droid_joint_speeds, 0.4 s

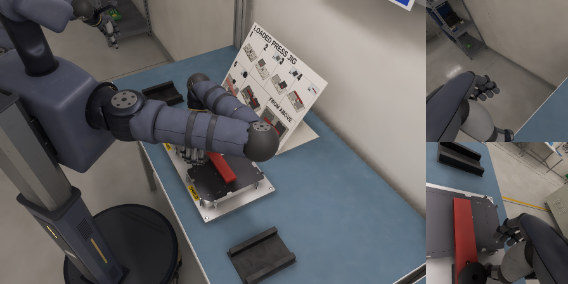R joints 90 82 -102 141 105 -110 -136, 212 -344 85, 0 0 -100, -95 -31 0, 47, tips 15 19 124, 21 80 126, 4 80 125, -13 81 122, -27 83 109. L joints 94 56 -88 123 56 -87 106, 531 213 178, 14 -22 -96, -83 -55 0, 68, tips 15 -5 125, 21 -87 125, 4 -88 125, -12 -89 122, -27 -89 109. Torso joints 680. Base. Camera -365 -689 897, 59 31 -75, 45 -89 -1

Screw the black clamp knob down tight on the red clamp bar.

[0.11, -0.30, -0.09, -0.19, -0.26, -0.17, -0.60, 0.70, 0.001, 0.033, -0.001, -0.001, -0.031, 0.002, 0.000, -0.030, 0.000, 0.000, -0.030, 0.000, 0.000, -0.027, 0.001, 0.00, 0.00, 0.00, 0.01, 0.00, -0.01, 0.01, 0.30, 0.000, 0.000, 0.000, 0.000, 0.000, 0.000, 0.000, 0.000, 0.000, 0.000, 0.000, 0.000, 0.000, 0.000, 0.000, 0.002, 0.000, 0.000, 0.000]
